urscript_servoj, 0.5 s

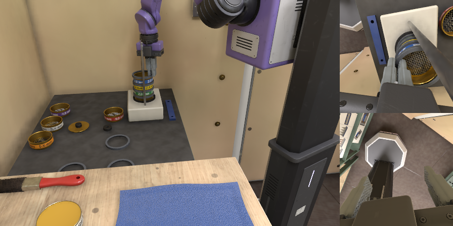R joints 154 31 56 136 -23 -74 77, 290 -80 1126, 0 0 -100, 34 -94 0, 94. L joints 147 3 -10 126 16 -28 127, 386 307 957, -4 -2 -100, 66 75 -4, 6. Torso joints 826. Base. Camera -528 729 1339, 76 -42 -49, -48 -88 -1
servoj([2.6955, 0.5387, 0.9769, 2.3750, -0.4065, -1.2864, 1.3429]) # right
rq_move(0) # right
servoj([2.5633, 0.0605, -0.1814, 2.1952, 0.2733, -0.4808, 2.2130]) # left
rq_move(238) # left
set_torso([0.826])
set_base([0.000, 0.000, 0.0000])

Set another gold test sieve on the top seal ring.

servoj([2.6967, 0.5403, 0.9767, 2.3768, -0.4067, -1.2863, 1.3433]) # right
servoj([2.6008, 0.0290, -0.1837, 2.2118, 0.2677, -0.4776, 2.2130]) # left
rq_move(208) # left
set_base([0.000, 0.000, -0.0005])
